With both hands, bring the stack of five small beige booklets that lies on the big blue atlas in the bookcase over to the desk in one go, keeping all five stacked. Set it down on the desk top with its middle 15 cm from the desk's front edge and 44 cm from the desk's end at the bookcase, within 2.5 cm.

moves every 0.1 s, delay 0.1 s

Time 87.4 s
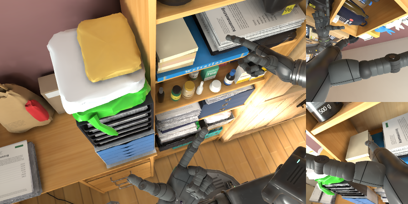C567 R547657334412542479482512598071t614506568i527644596m505541564r490537558l479538554e659680326 L518629270542409505474482405071t614494568i527357597m505460564r490462559l479462555e467738226

R490497503496502509500 L495517557488473515500
R489497502497502509500 L497515560487473516500
R490496502497502509500 L500514561487475517500
R490496501497502509500 L502512561487476518500
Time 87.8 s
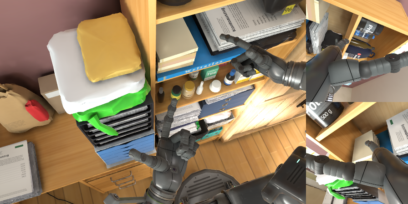C567 R543656335408532479483514597071t614506568i527644596m505541564r490537558l479538554e658680327 L516635291552422533510467406071t614494568i527357597m505460564r490462559l479462555e468733226

R490496502497502510500 L504511561487477518500
R490497502497501510500 L506510560487478519500
R490496503496501509500 L509510558487480519500
R490496503496502509500 L512510554487481520500
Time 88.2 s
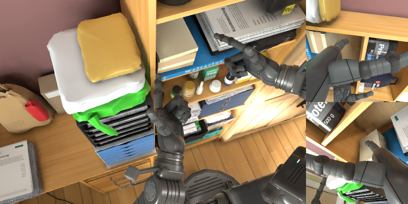C567 R538654335404518480483516597071t614506568i527644596m505541564r490537558l479538554e658679326 L517641316555445562548460422071t614494568i527357597m505460564r490462559l479462555e472719228

R490497502496502509500 L514510550488482522500
R491497501497502509500 L516510546489484523500
R491496502497502510500e494499501 L520511541490486524500
R491496502497501509500e493500502 L521511534491488522500e523468516
